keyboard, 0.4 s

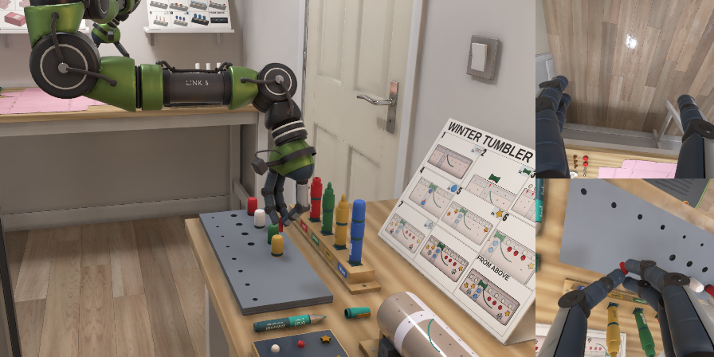R 38 407 952, -10 99 8, -67 -12 73, 0, tips 0 -8 145, 12 9 147, -12 4 145. L -518 280 1857, 0 100 0, -93 0 -36, 126, tips 0 75 145, 12 -74 147, -12 -74 147. Base. Camera 519, 1 33 94, 100 -2 0

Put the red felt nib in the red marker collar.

R> d20 r20 w52 j1
